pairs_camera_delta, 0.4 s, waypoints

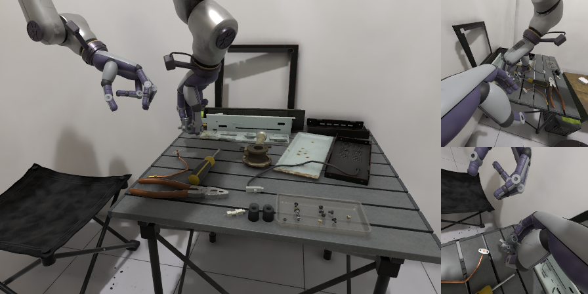R -69 -52 737, 3 94 34, -42 -30 86, 41, tips 17 24 137, 25 82 138, 6 82 138, -11 28 70. L -217 -103 719, 19 95 -23, -95 13 -28, 56, tips 16 -16 137, 26 -88 138, 6 -88 138, -11 -31 88. Camera 320, -1 -91 -40

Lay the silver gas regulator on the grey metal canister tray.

R: position x=+3 y=-41 z=-22 rotation rx=-0.1 ry=+0.0 rz=+0.0 grip=-15 thumb thumb_x=+3 thumb_y=+35 thumb_z=-12 index index_x=-1 index_y=-19 index_z=-5 middle middle_x=+0 middle_y=-18 middle_z=-6 ring ring_x=+0 ring_y=+0 ring_z=+0 | L: position x=+0 y=-1 z=+0 rotation rx=-0.4 ry=+0.2 rz=-0.1 grip=+1 thumb thumb_x=+0 thumb_y=+0 thumb_z=+1 index index_x=+0 index_y=+0 index_z=+0 ring ring_x=+0 ring_y=+0 ring_z=-1
